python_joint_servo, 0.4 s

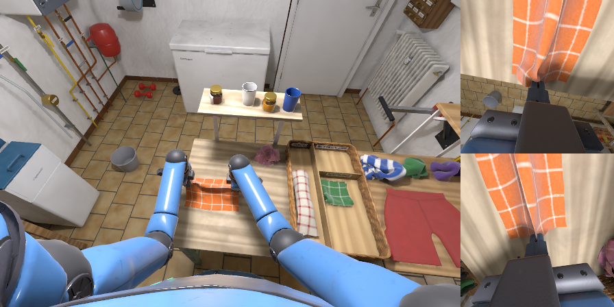R joints -29 21 68 0 -86 -62, 512 19 72, 4 2 -100, 100 0 4, 2. L joints 5 11 82 0 -91 -95, 514 251 72, 4 0 -100, -100 0 -4, 2. Torso joints 801. Base. Head 6 54. Camera 103 7 917, 58 6 -81, 10 -99 0
right.servo_j([-0.500, 0.367, 1.180, -0.004, -1.502, -1.074])
right.gripper.move(0.002)
left.servo_j([0.083, 0.198, 1.422, 0.002, -1.580, -1.651])
left.gripper.move(0.002)
torso.move(0.801)
base.move(0.000, 0.000, 0.000)
head.move(0.100, 0.946)

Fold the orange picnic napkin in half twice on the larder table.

right.servo_j([-0.521, 0.360, 1.311, -0.021, -1.552, -1.054])
right.gripper.move(0.003)
left.servo_j([0.123, 0.182, 1.562, 0.013, -1.633, -1.689])
left.gripper.move(0.003)
